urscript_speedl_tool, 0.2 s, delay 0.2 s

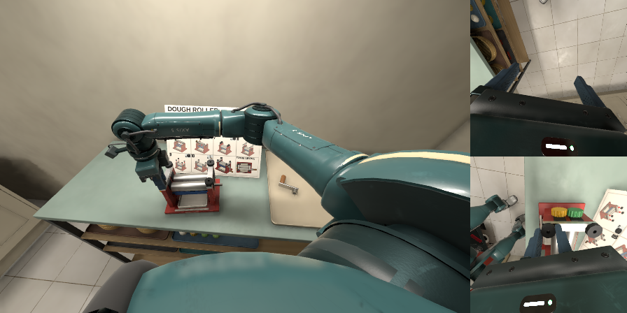R -235 403 310, 1 100 0, -29 0 96, 27. L -486 306 -89, 0 100 0, -48 0 -88, 110. Base. Head -31 43. Camera 559, 0 69 73, 100 0 0

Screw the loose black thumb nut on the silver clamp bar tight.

speedl(in_tool([-0.002, 0.001, 0.001, -0.02, 0.00, 2.11]), a=5) # right
rq_move(255) # right
speedl(in_tool([0.000, 0.000, 0.000, 0.00, 0.00, 0.00]), a=5) # left
rq_move(0) # left
set_base([0.000, 0.000, 0.00])
set_head([0.00, 0.00])
